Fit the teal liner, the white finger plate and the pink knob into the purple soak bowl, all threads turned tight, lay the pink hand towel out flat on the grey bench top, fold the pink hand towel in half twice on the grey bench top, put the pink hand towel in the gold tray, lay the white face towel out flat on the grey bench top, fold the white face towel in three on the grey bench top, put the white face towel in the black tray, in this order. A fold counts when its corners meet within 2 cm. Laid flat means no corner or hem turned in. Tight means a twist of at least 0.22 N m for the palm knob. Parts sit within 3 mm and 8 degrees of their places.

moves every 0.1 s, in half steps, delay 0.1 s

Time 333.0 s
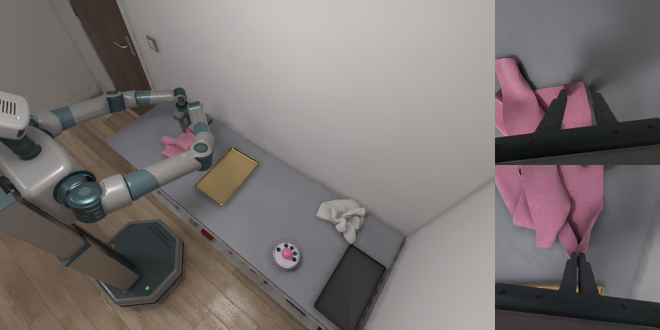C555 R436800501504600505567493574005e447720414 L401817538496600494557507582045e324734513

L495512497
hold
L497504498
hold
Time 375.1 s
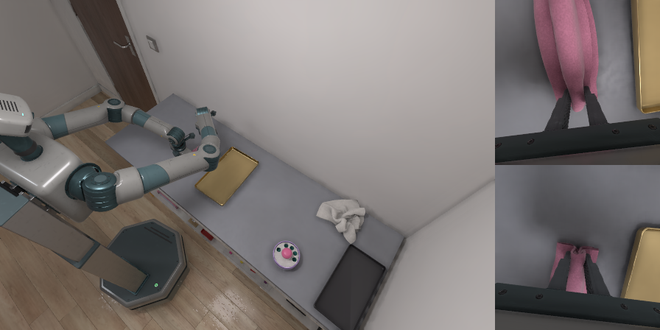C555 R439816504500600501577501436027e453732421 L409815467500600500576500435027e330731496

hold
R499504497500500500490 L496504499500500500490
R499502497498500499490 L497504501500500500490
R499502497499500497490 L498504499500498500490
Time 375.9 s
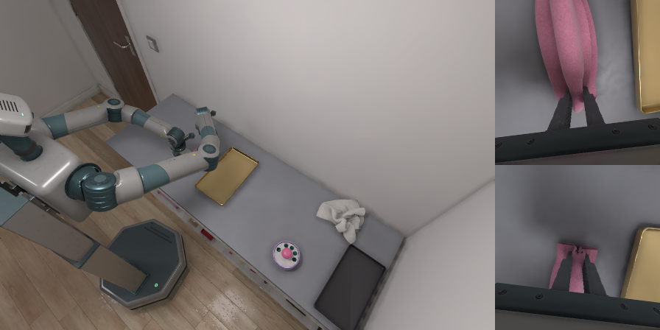C555 R439816504500600501577501436019e453732421 L409815467500600501576500435021e330731496

hold
hold
hold
R501494498 L498496499
R501484498 L498486499
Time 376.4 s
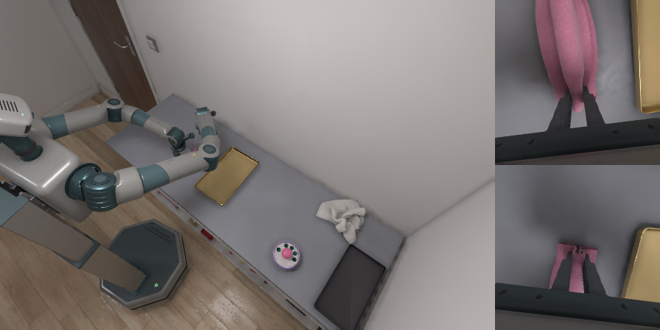C555 R439815504499600500577501436019e453732421 L409815467500600501576500436021e330731496

R501468498 L498472499
R498458499 L497460498
R497448501 L497452498500500500491
R496446499 L497448498500500500491
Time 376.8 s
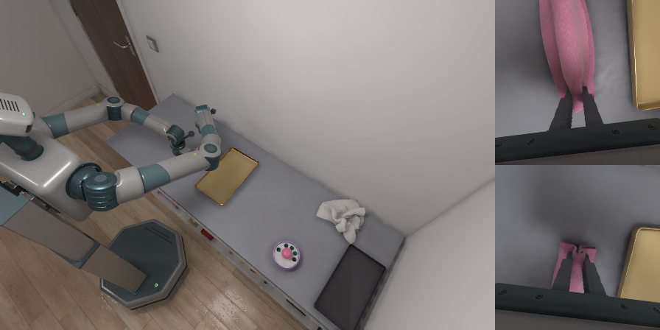C555 R439810504500600501577501436019e455729421 L409810467500600501576500436018e330728497

R497446501 L496448499499500502491
R497450501 L497450498
R499458502 L497458498
R498470499 L497470498
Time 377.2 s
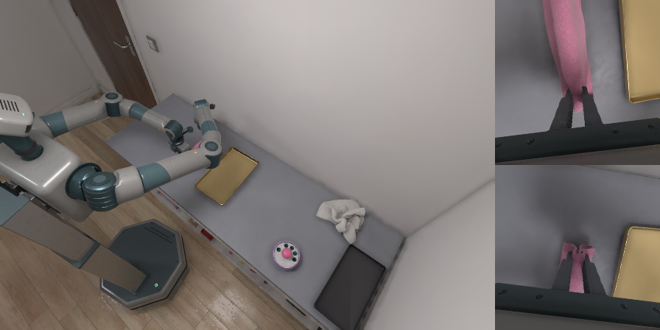C555 R439801505500600501577501436019e456725421 L409801467499600500576501435017e331723499

hold
hold
R497496501 L497496498
hold
hold
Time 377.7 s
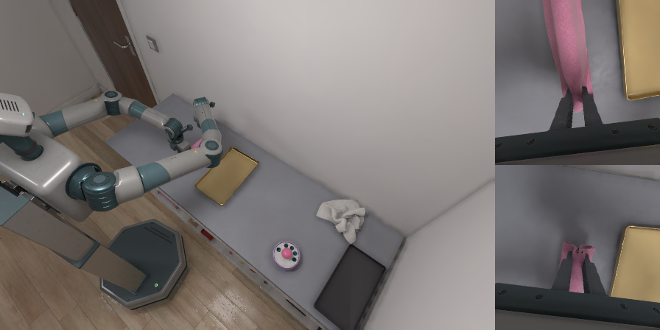C555 R439799505500600500577501436019e457724421 L409799467499600500576501435017e331722499

hold
B499497501
B497489502
B495477503
B492464504
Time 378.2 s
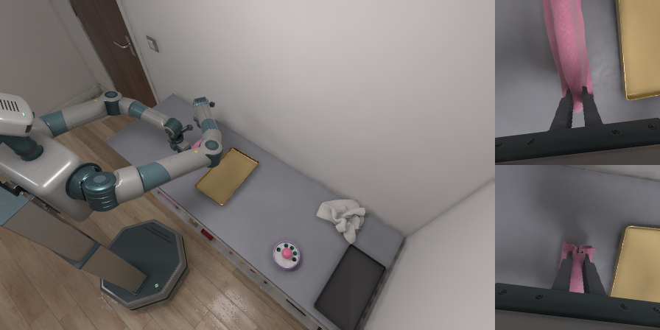C555 R440799504500600500577500436019e460724419 L410799466500600500577500436017e333722496

B490453506
B488445507
B487440508
B486438508
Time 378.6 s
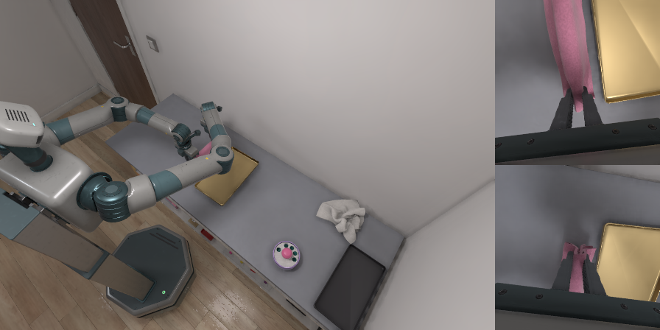C555 R454799492500600500578500437019e476724407 L425799454499600500578501437017e348722482

B486438508
B486440508
B488445507
L496498499 B490452506
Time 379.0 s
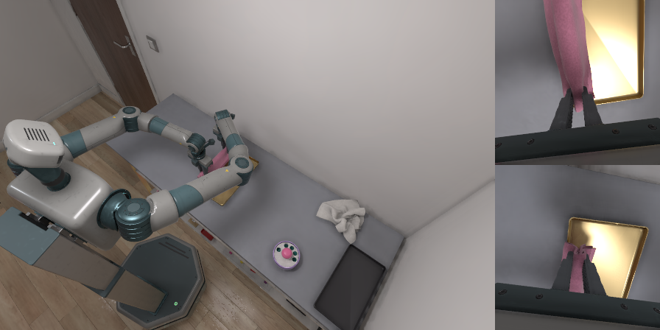C555 R472799478499600500579501439019e495724394 L443799439499600500579501439017e365722466

B492462504
B494474503
B497486502
hold
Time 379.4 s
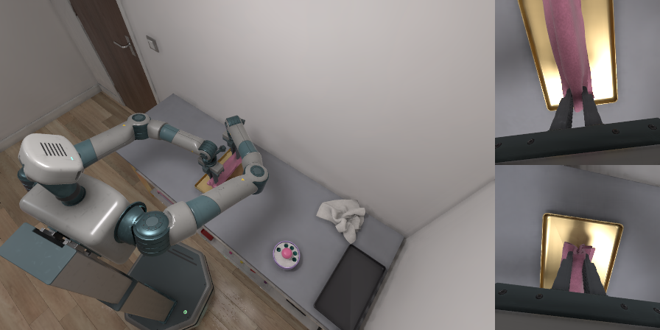C555 R482799470499600500580501440019e504724388 L454799431499600500580501440017e374722459

hold
hold
hold
hold
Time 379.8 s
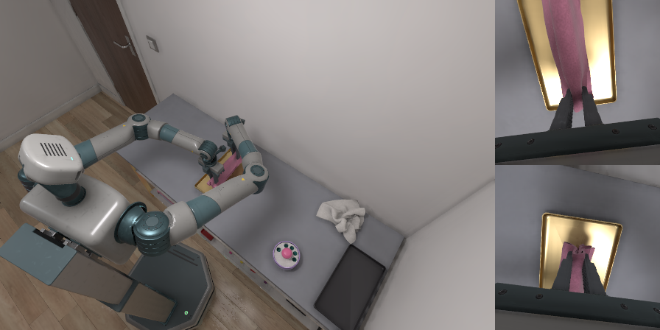C555 R481799471500600500580500440019e504724388 L453799432499600500580500440017e374722459

hold
hold
hold
R499502497500500500500 L501504498500500500500
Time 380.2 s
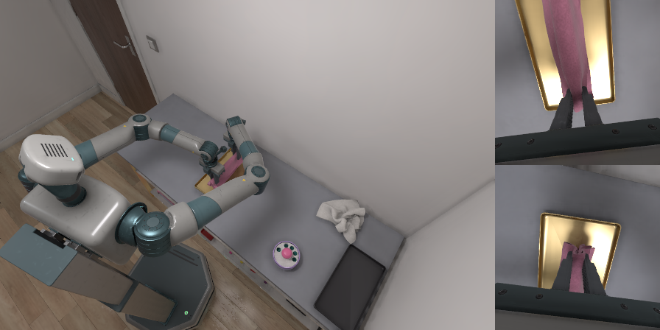C555 R482799470500600500580501440019e504724388 L454799431499600500580501440017e374722458

R506506495 L506510495
R510516492 L510516492
R515520493 L513520492
R516526491 L513524492
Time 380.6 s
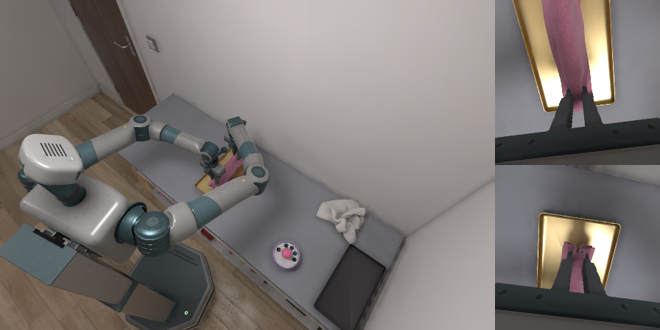C555 R483801470499600500580501440019e504725387 L455801430499600500579501439017e376723457

R516526494 L512526494
R509526497 L507528497
R503526502 L502528501
R495524507 L494526505
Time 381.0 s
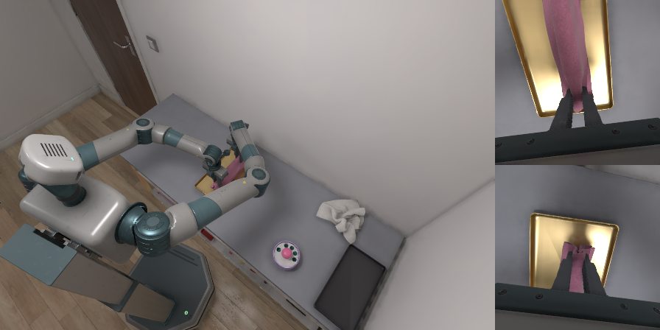C555 R486806469499600500580501440019e504728386 L457806430499600500580501439017e378726454

R490524510 L489526509
R484522513 L482524512
R481522514 L479524512
R485522511 L482520512
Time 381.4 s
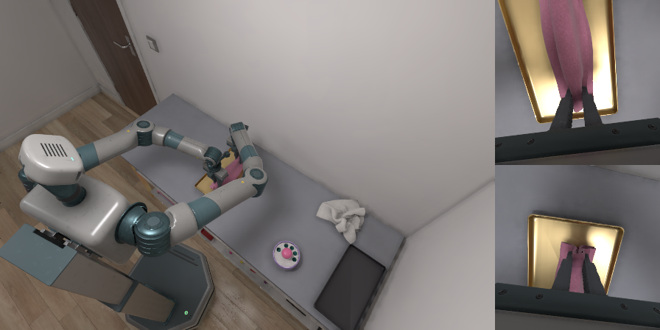C555 R484811471499600500580501439019e501730388 L456811431499600500579501439017e376729455

R487520508 L485520507
R492516504 L489518505
R496514502 L492518502
L492516502
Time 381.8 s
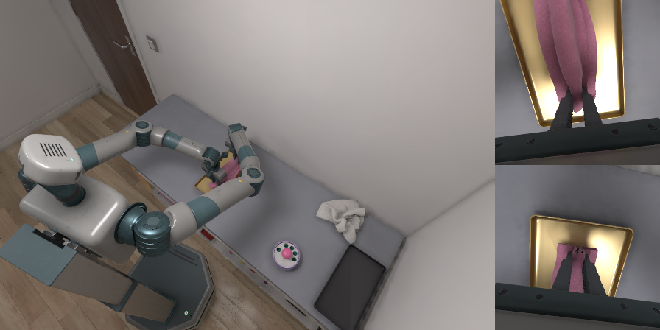C555 R483814472499600500580501440019e499731390 L455813433500600500579500439017e374730455

hold
hold
R497506501501500498507 L493510500499498502509
R498504499501500498515 L493508500499498502514
